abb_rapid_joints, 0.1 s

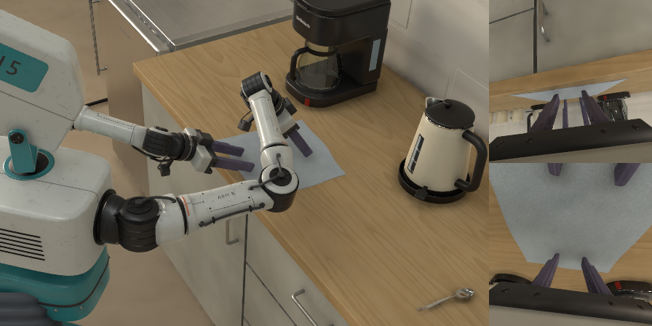R joints 86 55 -73 82 -127 95 -106, 599 -482 904, 33 -43 -84, 79 61 0, 56. L joints 92 -18 -99 73 -142 41 -110, 495 -349 904, 54 -70 -47, 79 61 0, 56. Torso joints 238. Camera -942 -681 2126, 75 17 -64, 25 -97 3
T_ROB_R: MoveAbsJ [85.6,54.9,-72.7,82.5,-126.8,95.5,-106.3], vmax, fine, tool0;
T_ROB_R: g_MoveTo 55.9;
T_ROB_L: MoveAbsJ [92.1,-17.7,-99.2,73.4,-141.8,40.8,-110.5], vmax, fine, tool0;
T_ROB_L: g_MoveTo 56.2;
Set_torso [238.4];

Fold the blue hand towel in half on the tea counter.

T_ROB_R: MoveAbsJ [85.7,55.2,-72.6,82.8,-126.7,95.5,-106.5], vmax, fine, tool0;
T_ROB_L: MoveAbsJ [91.9,-17.6,-99.0,73.7,-142.2,41.0,-110.5], vmax, fine, tool0;
Set_torso [235.5];
